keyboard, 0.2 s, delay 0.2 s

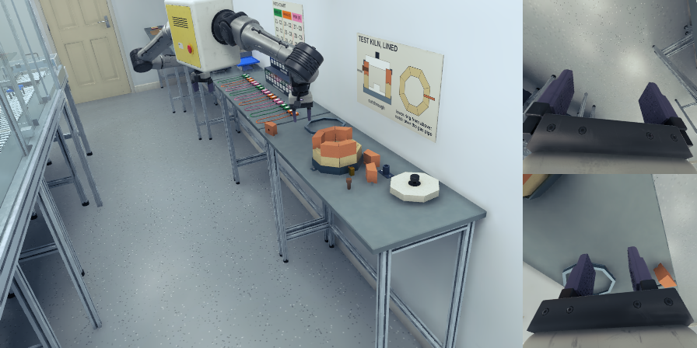R 98 648 1651, 0 100 0, -100 0 2, 49. L -418 684 2353, 0 100 0, 89 0 -46, 94. Base. Camera 1636, -6 48 88, 99 12 0

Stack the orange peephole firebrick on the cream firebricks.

R> a25 f6 w38 q6 z3
